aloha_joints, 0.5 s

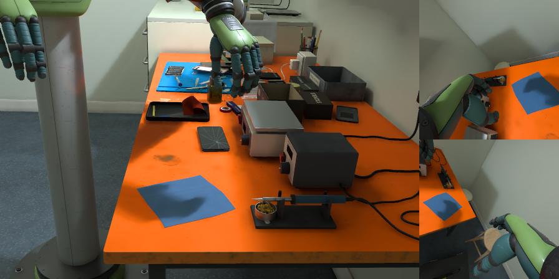R joints 56 18 -54 103 34 -90 40, 560 0 1011, 0 0 -100, 94 35 0, 96, tips 15 -12 123, 21 106 124, 4 106 125, -13 107 122, -28 104 102. L joints 33 50 -26 105 33 -85 46, 574 363 961, -1 0 -100, -94 -33 1, 46, tips 15 -17 124, 21 -77 126, 4 -77 125, -12 -77 122, -28 -81 110. Camera 1314 114 1192, -87 26 -41, 27 96 4
[0.580, 0.870, -0.462, 1.829, 0.579, -1.478, 0.804, 0.48, 0.015, -0.017, 0.124, 0.021, -0.077, 0.126, 0.004, -0.077, 0.125, -0.012, -0.077, 0.122, -0.028, -0.081, 0.110, 0.977, 0.314, -0.936, 1.804, 0.600, -1.578, 0.700, 1.00, 0.015, -0.012, 0.123, 0.021, 0.106, 0.124, 0.004, 0.106, 0.125, -0.013, 0.107, 0.122, -0.028, 0.104, 0.102]

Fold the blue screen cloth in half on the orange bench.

[0.651, 0.688, -0.575, 1.604, 0.451, -1.367, 0.766, 0.31, 0.015, -0.028, 0.123, 0.021, -0.067, 0.125, 0.004, -0.070, 0.124, -0.012, -0.072, 0.122, -0.028, -0.074, 0.109, 0.976, 0.314, -0.936, 1.804, 0.601, -1.578, 0.700, 1.00, 0.015, -0.012, 0.123, 0.021, 0.106, 0.124, 0.004, 0.106, 0.125, -0.013, 0.107, 0.122, -0.028, 0.104, 0.102]
